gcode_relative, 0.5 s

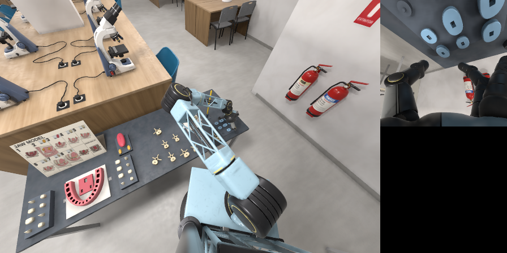R 691 -74 71, 5 -51 -86, 100 5 3, 71, tips 0 -48 176, 30 124 157, 0 46 178, -30 121 160. Camera 9 215 998, 54 9 -84, 16 -99 0

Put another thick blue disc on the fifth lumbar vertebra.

G91 G1 X-1.1 Y0.8 Z-22.1 A0.0 B0.0 C0.0 S58.1
M100 (thumb) 0.0 3.8 0.0
M100 (middle) 0.0 -5.2 0.0
